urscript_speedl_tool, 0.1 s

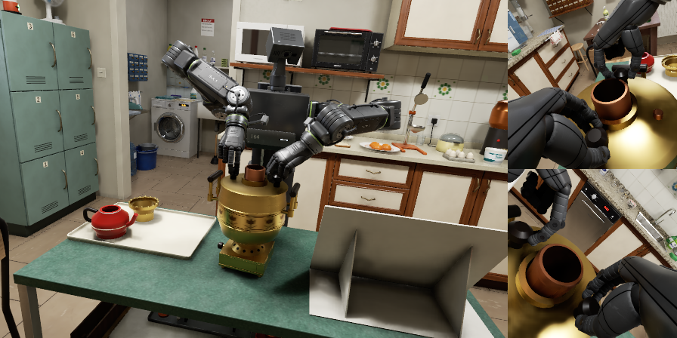R -31 254 832, 1 100 1, -11 1 -99, 19, tips 13 24 104, 20 54 105, 6 57 105, -8 34 53, -18 33 48. L 85 254 798, -17 93 33, 88 0 47, 20, tips 13 -22 104, 20 -55 104, 5 -56 105, -9 -36 47, -18 -36 43. Base. Camera 532, 2 29 96, 100 -8 0

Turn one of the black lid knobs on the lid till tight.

speedl(in_tool([0.008, 0.005, -0.001, 0.05, -0.03, 2.06]), a=5) # right
rq_move(242) # right
set_thumb([0.002, 0.014, -0.011]) # right
set_index([0.001, -0.012, -0.010]) # right
set_middle([0.001, -0.011, -0.011]) # right
set_ring([0.000, 0.000, 0.000]) # right
set_little([0.000, 0.000, 0.000]) # right
speedl(in_tool([0.000, 0.000, 0.000, 0.00, 0.00, 0.00]), a=5) # left
rq_move(239) # left
set_thumb([0.000, 0.000, 0.000]) # left
set_index([0.000, 0.000, 0.000]) # left
set_middle([0.000, 0.000, 0.000]) # left
set_ring([0.000, 0.000, 0.000]) # left
set_little([0.000, 0.000, 0.000]) # left
set_base([0.000, 0.000, 0.00])
